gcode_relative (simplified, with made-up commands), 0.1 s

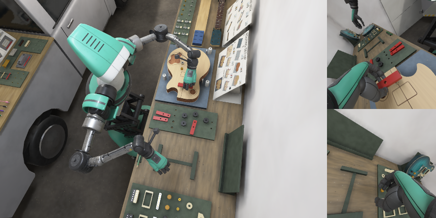R 453 -416 207, 0 1 -100, 91 -42 0, 28, tips 15 25 124, 21 68 125, 4 69 125, -12 69 122, -27 71 109. L 487 127 123, -1 -1 -100, 4 100 -1, 19, tips 15 -29 124, 24 -63 126, 6 -63 125, -10 -43 56, -22 -42 51. Base. Camera 590 -599 1303, -17 40 -90, 97 22 -8

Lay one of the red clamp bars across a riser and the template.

T1 G91 G1 X0.0 Y0.0 Z0.0 A0.0 B0.0 C0.0 S28.1
T2 G91 G1 X17.7 Y15.9 Z-0.5 A0.0 B-0.1 C0.3 S4.4
